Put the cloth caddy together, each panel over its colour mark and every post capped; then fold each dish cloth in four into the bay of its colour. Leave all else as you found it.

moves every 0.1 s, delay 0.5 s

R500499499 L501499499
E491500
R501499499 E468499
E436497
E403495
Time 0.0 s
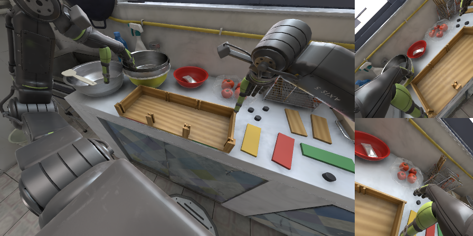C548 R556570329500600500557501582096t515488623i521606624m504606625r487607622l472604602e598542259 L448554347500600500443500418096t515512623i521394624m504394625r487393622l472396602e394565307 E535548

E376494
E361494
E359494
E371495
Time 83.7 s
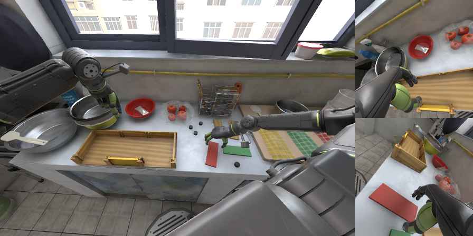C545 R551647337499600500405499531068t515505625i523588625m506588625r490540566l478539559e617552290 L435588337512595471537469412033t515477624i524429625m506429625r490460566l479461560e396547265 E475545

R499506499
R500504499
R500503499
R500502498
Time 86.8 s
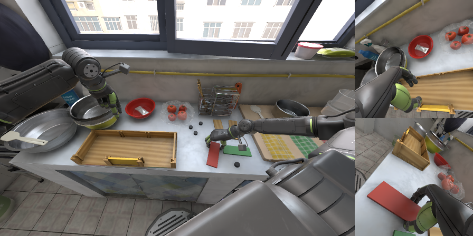C546 R551652337499600500405499531051t515508624i523574625m506574625r490540559l479540553e617556290 L435588337512595471537469412033t515477624i524429625m506429625r490460566l479461560e396547265 E475545

R499493499
R499495499
Rr500502499l500501500
hold
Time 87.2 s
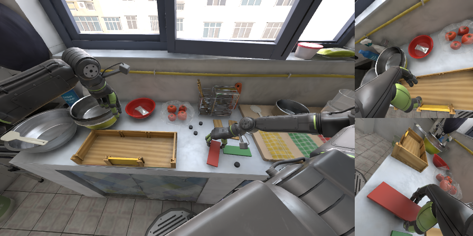C545 R551648337499600500405499531051t515508624i524574625m506574625r490541557l479541552e617553290 L435588337512595471537469412033t515477624i524429625m506429625r490460566l479461560e396547265 E475545

hold
R498497499
R497496499
R495494499500502500500
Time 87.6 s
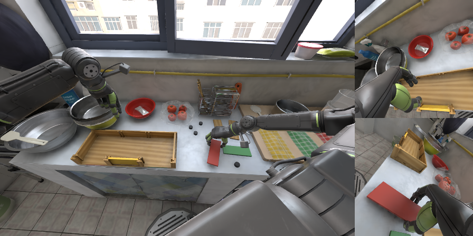C545 R551646337499600500405499531051t515508624i524574625m507574625r490543556l478542551e617551290 L435588337512595471537469412033t515477624i524429625m506429625r490460566l479461560e396547265 E475545

R492491499500503500500
R489489500500503499500
R487488501500504499500
R483486503500506500500
R479485504500507500500
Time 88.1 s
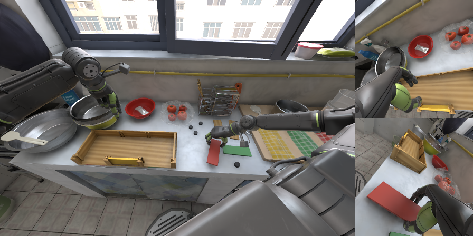C545 R550645337499600500405499532051t515508624i524574625m507574625r490543556l478542551e617551290 L435588337512595471537469412033t515477624i524429625m506429625r490460566l479461560e396547265 E475545

R476484505500508501500
R474483505501509501500
R474482507501509501500t502511500m499494498
R474483509501509501500e495550499
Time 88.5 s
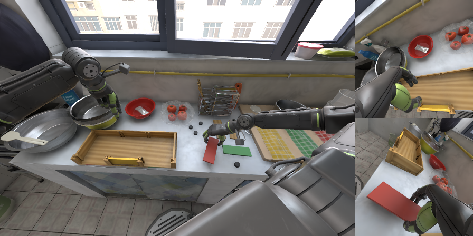C545 R544641338500600500407500538051t515508624i524574625m507574625r490543556l478542551e616551291 L435588337512595471537469412033t515477624i524429625m506429625r490460566l479461560e396547265 E475545

R473485509501509502500e489553502
R473486508502509502500
R473486507503509502500
R473486506504509503500
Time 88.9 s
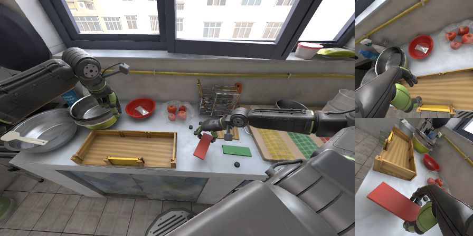C545 R534634341499600500413499549051t515508624i524574625m506574625r490543556l478542551e616563291 L435588337512595471537469412033t515477624i524429625m506429625r490460566l479461560e396547265 E475545

R473486504504509504500
R473486503505508505500
R473487502506508506500t499512499m500496499
R474488501507508506500
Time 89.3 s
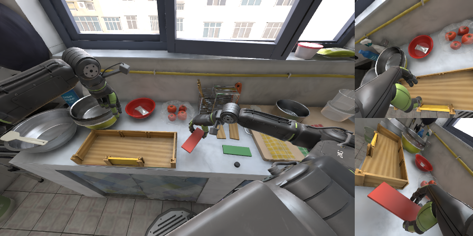C545 R521628346496600504422494562051t516508624i524574625m506573625r490543556l478542551e610582293 L435588337512595471537469412033t515477624i524429625m506429625r490460566l479461560e396547265 E475545

R474488500508508507500
R473488499509507507500
R473488498509507507500
R473488497509507507500
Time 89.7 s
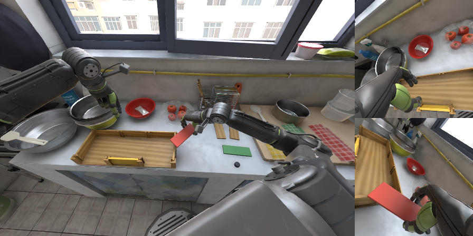C545 R511623347490599511430485569051t516508624i524574625m506573625r490543556l478542551e602594296 L435588337512595471537469412033t515477624i524429625m506429625r490460566l479461560e396547265 E475545

R474489497509506507500
R475490496510506507500
R476491494510505507500
R476493493511504507500
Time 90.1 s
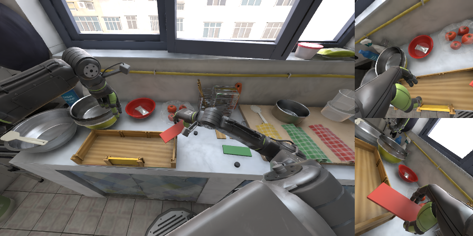C545 R499618348482595524440470574051t515508624i524574625m506573625r490543556l478542551e592605296 L435588337512595471537469412033t515477624i524429625m506429625r490460566l479461560e396547265 E475545

R476494493511504507500
R477495493511503506500
R478495493512503506500
R478495492512503507500
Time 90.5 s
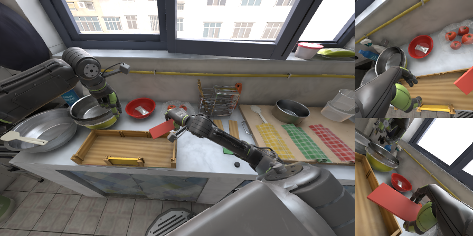C545 R488614348475589539451454573051t515508624i524574625m506573625r490543556l478542551e580616294 L435588337512595471537469412033t515477624i524429625m506429625r490460566l479461560e397547265 E475545

R478496491512503507500 L500499499
R477496491512502507500e480513481
R477496491512502506500e480511482
R478497491512503506500e479510481
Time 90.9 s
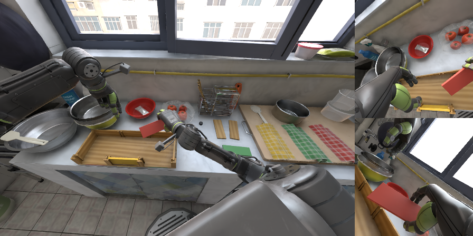C545 R478612346469578554459437567051t515508624i524574625m506574625r490543556l478542551e570624287 L435588337512595471537469412033t515477624i524429625m506429625r490460566l479461560e397547266 E475545

R478496491512503507500e478509480
R478494491512502507500t502512500e479507483
R479494491511501506500e483504494
R480495491511501505500e487500505
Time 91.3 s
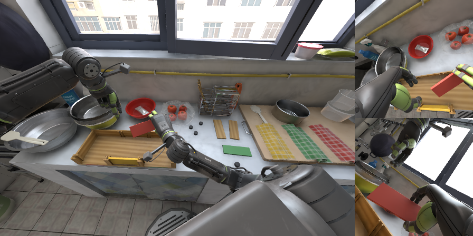C545 R468610343464564568469423556051t515508624i524574625m506574625r490543556l478542551e561630279 L435588337512595471537469412033t515477624i524429625m506429625r490460566l479461560e397547266 E475545

R482495492510501505500e490497512
R486495493508501504500e492496514
R489495494506500503500e492497510
R491495495505500503500
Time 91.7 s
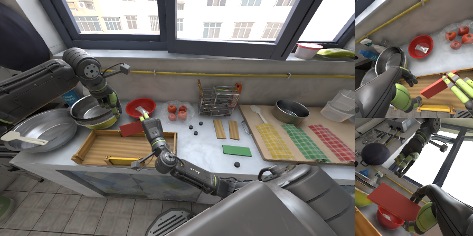C545 R459608340461548579478412543051t515508624i524574625m506573625r490543556l478542551e553633273 L435588337512595471537469412033t515477624i524429625m506429625r490460566l479461560e397547266 E475545

R494496496503500502500
R497497497502500501500
hold
hold
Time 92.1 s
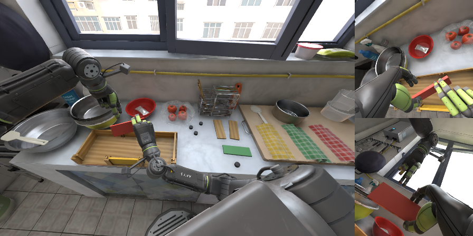C545 R452605337460535584484407532051t516508624i524574625m506573625r490543556l478542551e549632277 L435588337512595471537469412033t515477624i524429625m506429625r490460566l479461560e397547266 E475545

hold
hold
hold
hold
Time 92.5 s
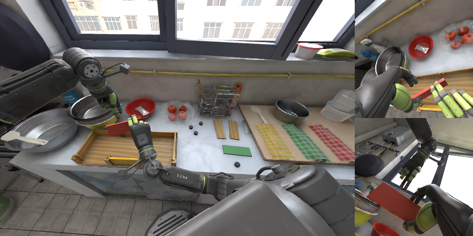C545 R450605336459532585486405529051t516508624i524574625m506573625r490543556l478542551e547632277 L435588337512595471537469412033t515477624i524429625m506429625r490460566l479461560e397547266 E475545

R502499499
hold
Rt500512499
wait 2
L501501499
L502505499
L503510498499501500500
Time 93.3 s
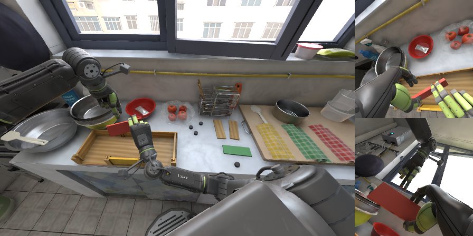C545 R450605336459532585486405529051t515508624i524574625m506573625r490543556l478542551e548632277 L435588337512595471537469412033t515477624i524429625m506429625r490460566l479461560e397547266 E475545

L504513496499502500500
L504516496m500501500
L503517496500501500500m500499500
L503516495t500495499i500502500m500502500l500500499
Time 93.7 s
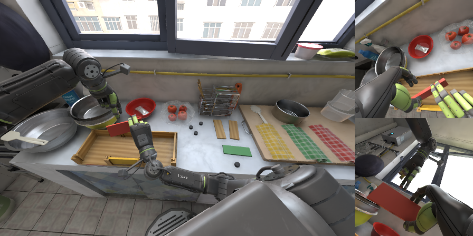C545 R450605336459532585486405529051t515508624i524574625m506574625r490543556l478542551e548632277 L435590337512595471537469412033t515477624i524429625m506429625r490460566l479461560e397547266 E475545

L503514495t500498500l501500500
L503512495t500494499i500503500m500503500l500500499
L503510496500501500500t500502500i499500500m500499500l500500501
L502506497t500502500i500499500m500500501
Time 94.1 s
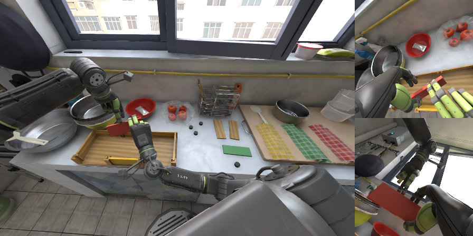C545 R450605336459532585486405529051t515508624i524574625m506574625r490543556l478542551e548632277 L437596336512595470535468412033t515477624i524429625m506429625r490460566l479461560e396551266 E475545

L501503498t500503501i500499500
Lm500501500
hold
hold
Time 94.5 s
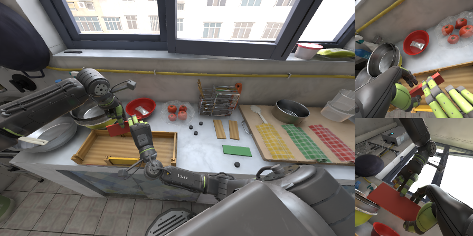C545 R450605336459532585486405529051t515508624i524574625m506574625r490543556l478542551e548632277 L438602335512595470534468412026t515473624i524432625m506431625r490460566l479461559e395554265 E475545

hold
hold
L502498499
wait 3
Lt500495500i500505500m500505500
hold
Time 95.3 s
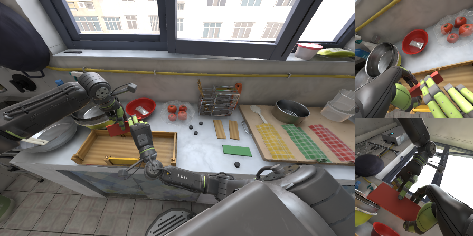C545 R450605336459532585486405529051t515508624i524574625m506574625r490543556l478542551e548632277 L438603334512595470534468412030t515476625i524431625m506431625r490460566l478461560e395555265 E475545

Lt500495500i500505500m500505500
Lt500495500i500505500m500505500
Lt500496500i500505500m500505500
Lt500495500i500505500m500505500
Lt500495500i500505500m500505500
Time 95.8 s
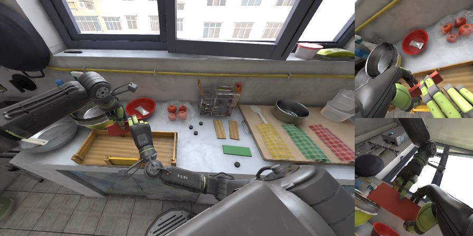C545 R450605336459532585486405529051t515508624i524574625m506574625r490543556l478542551e548632277 L438603334512595470534468412023t515472625i524434625m506435625r490460566l478461560e395555265 E475545

Lt500495500i500505500m500505500
Lt500495500i500505500m500505500
Lt500498499i500501499m500501499
Rt502512500i499494499 Lt501487495i499505497m500505497r500500499l501500498
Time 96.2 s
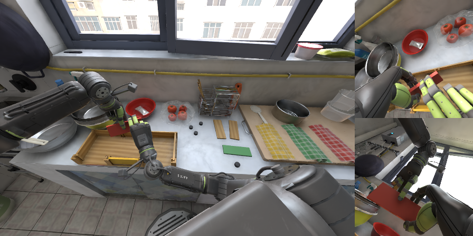C545 R450605336459532585486405529051t515508624i524574625m506574625r490543556l478542551e548632277 L438603334512595470534468412013t515468625i524439625m506440625r490460566l478461560e395555265 E475545

L501499499t502477491i498510496m499509495r500500497l501500497
Lt503472487i497514494m499513493
Lt503473488i497513495r500500497l501500497
Li497514494m499513493r500500497
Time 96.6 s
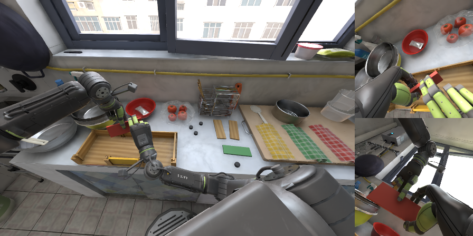C545 R450605336459532585486405529051t514508624i524574625m506574625r490543556l478542551e548632277 L438603334512595470534468412006t515465625i524444626m506444626r490460566l478461560e395555265 E475545

Ll500500498
Lr500500497l500500498
hold
Lr500499497l500499498
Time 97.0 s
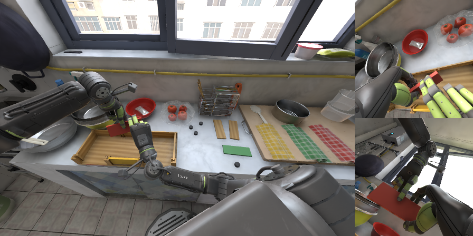C545 R450605336459532585486405529051t515508624i523574625m506573625r490543556l478542551e548632277 L438603334512595470534468412003t516462624i524444625m507444625r490460563l479461557e395555265 E475545

hold
hold
Rt501506500i500497500m500498500 Lr499499499l500499498
Rt500499500i500499500m500499500
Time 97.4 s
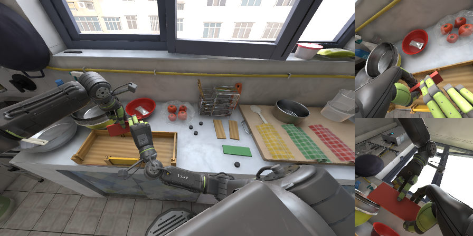C545 R450605336459532585486405529051t515508624i523574625m506573625r490543556l478542551e548632277 L438603334511595470534468412003t516462624i525444625m508444625r490460560l479461554e395555265 E475545

Rt500498500i500502500m500502500
Rt500496500i500504500m500504500 Lt503473488r500499499l500499499
Rt500491500i500516500m500516500r500499502l500499501
Rt500488500i500519500m500520500r500497503l501498505
Rt500495500m500515500r500498506l500499503
Rt500501500r500499504l501498505
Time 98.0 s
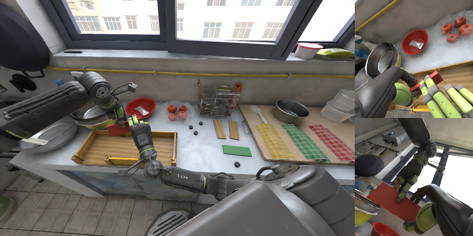C545 R450604336459532585486405529053t515506624i524574626m506574625r490543556l478542551e548632277 L438603334511595470534468412003t516462624i525444625m508444625r490459557l478459551e395555265 E475545

Rl500499504
Rr500500502
Rr500500502l500500502
Rr500500502
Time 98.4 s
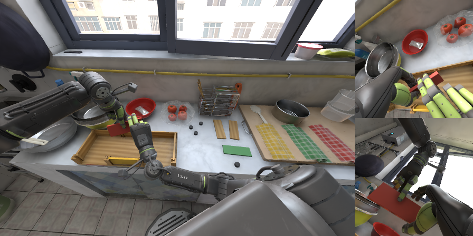C545 R450605336459532585486405529081t515496624i524592626m506592625r490541559l478540554e548632277 L438603334512595470534468412003t516462624i525444625m508444625r490458556l478458551e395555265 E475545

Rr500500502l501500501
R501499499r500500502
R503499498r500500502
R507498497
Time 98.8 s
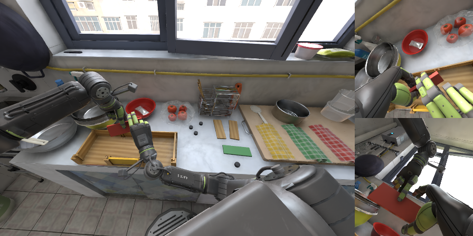C545 R450604336459532585486405529081t515499625i524595626m506595625r490540563l478539559e548632277 L438603334512595470534468412003t516462624i525444625m508444625r490458556l478458551e395555265 E475545

R511497497 Lt504473488i496513495m497514493r500499500
R516496498499500499500
R520497500497500498500
R522498503494501498500
R522500507491501496500 Li498515494m500511494
R522502511489500495500e516496508
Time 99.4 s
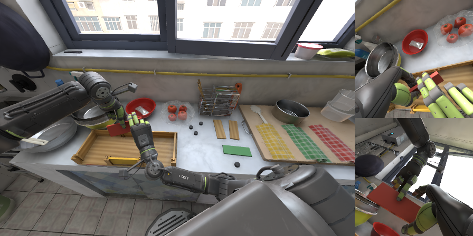C545 R453604335459532585486405529081t515499625i524595626m506595625r490540566l479539559e550632276 L438603334512595470534468412003t516462624i524444625m507444625r490458556l478458551e395555265 E475545

R522503514487499493500
R521504514486499493500
R520504512485498492500
R519504509485497492500
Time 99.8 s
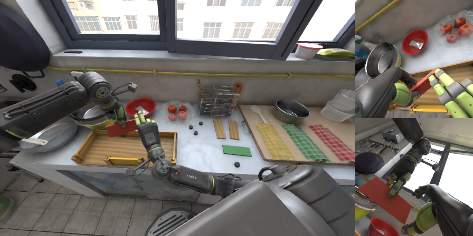C545 R461604337461541582482409537081t515499625i524595626m506595625r490540566l479539559e557632276 L438603334512595470534468412003t516462624i523443626m505445625r490457556l478458551e395555265 E475545

R518503508486496492500 L499499498
R517505507486496492500t500503500i500499500m500498500e509491513 L496500497e497497497
R517505506486496491500t500507501i500497501m500496500r500500498l500500499e517481524 L493500495501502501500
R517505505486495491500t500502500i500499500m500499500r499500500l500499500 L488501492503504501500
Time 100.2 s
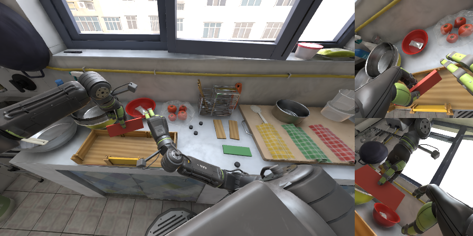C545 R469607342464558573474419552081t515499625i524595626m506595625r490540566l479539559e564628282 L438603334512595470534468412003t516463624i524444626m504445625r490457556l478458551e395555265 E475545

R517504506486495492500t500498500r500500501 L484502490504505500500t502473487
R516506505485495492500t500497499r500500501l500500501 L480504489504505500500
R516505505486495492500 L477504488505506500500
R518505506487495492500t500502500m500498500 L475504487505506501500
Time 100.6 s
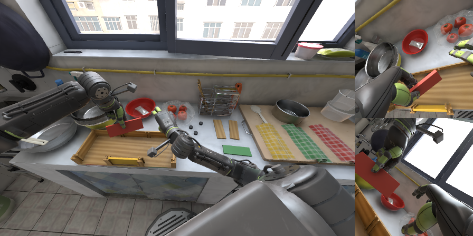C545 R477610345469576557462435566079t515500625i524594626m506594625r490540566l479539559e570622290 L437603334511595470534468411003t516463624i524444626m504445625r490457556l478458551e394554264 E475545

R521507506488494491500t499500500m501500500 L476504487505506501500
R526508506489492492500t500501500i500499500 L477504488506506500500
R532509507491489493500t500499500 L477505488506506500500
R536511507493488493500t500501500m500499500 L477505488505507501500t502474488i496515493
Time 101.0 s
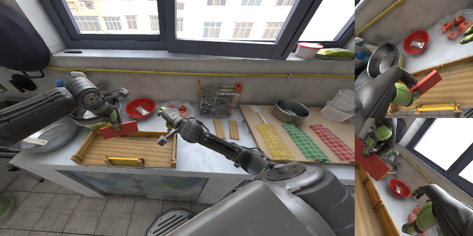C545 R485613347476590537449456574078t515500624i524593626m506593625r490540566l478539560e578613299 L430605330508596475527473407003t516462624i524444626m504445625r490457556l478458551e386556255 E475545

R539513507494487494500t500501500 L476505488505507501500
R541514507495486495500t500503500i500499500 L476506488505506500500e488503473
R541514506495485495500t500501500 L475505487505506500500
R541513506495485494500t500503500m499498500 L475505487505506500500
